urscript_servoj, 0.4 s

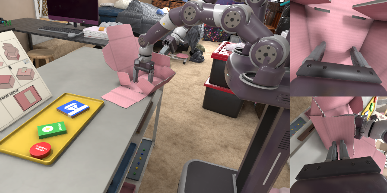R joints 17 9 64 76 76 47 -58, 488 -154 922, 39 63 -67, 20 66 73, 12. L joints -23 58 22 53 0 48 -85, 541 -15 815, 0 0 -100, 95 -30 0, 80. Torso joints 694. Base. Camera 287 979 1283, 20 -86 -47, -96 -27 10
servoj([0.2966, 0.1560, 1.1188, 1.3267, 1.3192, 0.8265, -1.0132]) # right
rq_move(222) # right
servoj([-0.4008, 1.0151, 0.3772, 0.9170, -0.0013, 0.8305, -1.4779]) # left
rq_move(37) # left
set_torso([0.694])
set_base([0.000, 0.000, 0.0000])

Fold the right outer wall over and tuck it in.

servoj([0.4646, 0.2104, 1.1151, 1.3002, 1.2132, 0.8982, -1.0768]) # right
rq_move(136) # right
servoj([-0.3981, 0.9921, 0.3794, 0.9322, -0.0027, 0.8351, -1.4790]) # left
